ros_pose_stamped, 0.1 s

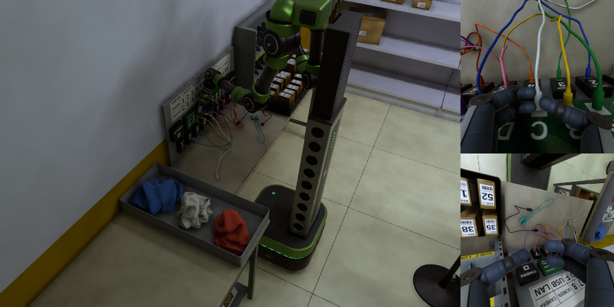R 297 -323 367, 11 46 -88, -24 87 43, 22, tips 0 -20 130, 12 18 131, -12 19 130. L 535 103 189, 5 -5 -100, 18 98 -4, 3, tips 0 11 127, 12 -10 131, -12 -8 131. Base. Camera -442 1606 1490, 35 -65 -67, -88 -48 1
right_pose: {position: {x: 0.2973, y: -0.3228, z: 0.3670}, orientation: {x: -0.107, y: 0.964, z: 0.230, w: 0.081}}
right_gripper: {position: 0.0217}
right_thumb: {thumb_x: 0.0000, thumb_y: -0.0200, thumb_z: 0.1295}
right_index: {index_x: 0.0115, index_y: 0.0184, index_z: 0.1306}
right_middle: {middle_x: -0.0115, middle_y: 0.0191, middle_z: 0.1304}
left_pose: {position: {x: 0.5352, y: 0.1032, z: 0.1887}, orientation: {x: 0.091, y: 0.995, z: -0.024, w: 0.028}}
left_gripper: {position: 0.0030}
left_thumb: {thumb_x: 0.0000, thumb_y: 0.0111, thumb_z: 0.1271}
left_index: {index_x: 0.0115, index_y: -0.0102, index_z: 0.1309}
left_middle: {middle_x: -0.0115, middle_y: -0.0078, middle_z: 0.1313}
base: {forward: 0.0000, left: 0.0000, turn_left: 0.000}

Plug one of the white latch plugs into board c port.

right_pose: {position: {x: 0.2983, y: -0.3228, z: 0.3667}, orientation: {x: -0.106, y: 0.964, z: 0.230, w: 0.080}}
right_gripper: {position: 0.0215}
right_thumb: {thumb_x: 0.0000, thumb_y: -0.0202, thumb_z: 0.1296}
right_index: {index_x: 0.0115, index_y: 0.0187, index_z: 0.1307}
right_middle: {middle_x: -0.0115, middle_y: 0.0192, middle_z: 0.1305}
left_pose: {position: {x: 0.5463, y: 0.1029, z: 0.1895}, orientation: {x: 0.091, y: 0.995, z: -0.025, w: 0.030}}
left_gripper: {position: 0.0000}
left_thumb: {thumb_x: 0.0000, thumb_y: 0.0037, thumb_z: 0.1233}
left_index: {index_x: 0.0115, index_y: -0.0007, index_z: 0.1254}
left_middle: {middle_x: -0.0115, middle_y: 0.0027, middle_z: 0.1248}
